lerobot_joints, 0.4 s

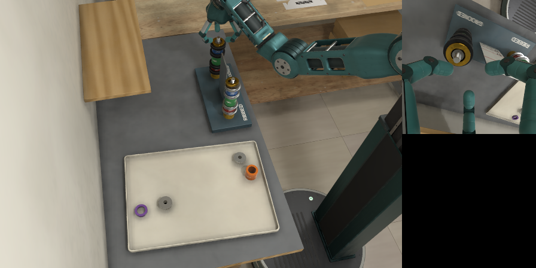R joints 53 46 72 -26 -86 -143, 386 -485 239, 1 -1 -100, 10 99 0, 51, tips 0 -33 139, 29 17 140, -29 17 140. Torso joints 835. Base. Camera 645 484 1124, -12 -55 -83, -98 19 2
{"j1.pos": 52.9, "j2.pos": 46.0, "j3.pos": 72.0, "j4.pos": -26.0, "j5.pos": -86.4, "j6.pos": -142.6, "grip.pos": 34, "thumb_x.pos": 0.0, "thumb_y.pos": -33.3, "thumb_z.pos": 139.2, "index_x.pos": 29.2, "index_y.pos": 16.9, "index_z.pos": 139.6, "middle_x.pos": -29.5, "middle_y.pos": 17.0, "middle_z.pos": 139.5, "t1.pos": 835.1, "forward.pos": 0.0, "left.pos": 0.0, "turn_left.pos": 0.0}

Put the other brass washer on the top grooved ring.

{"j1.pos": 47.1, "j2.pos": 32.8, "j3.pos": 96.3, "j4.pos": -21.0, "j5.pos": -94.4, "j6.pos": -153.3, "grip.pos": 36, "thumb_x.pos": 0.0, "thumb_y.pos": -34.7, "thumb_z.pos": 140.5, "index_x.pos": 29.9, "index_y.pos": 17.4, "index_z.pos": 140.1, "middle_x.pos": -30.2, "middle_y.pos": 17.5, "middle_z.pos": 140.1, "t1.pos": 835.1, "forward.pos": 0.0, "left.pos": 0.0, "turn_left.pos": 0.0}
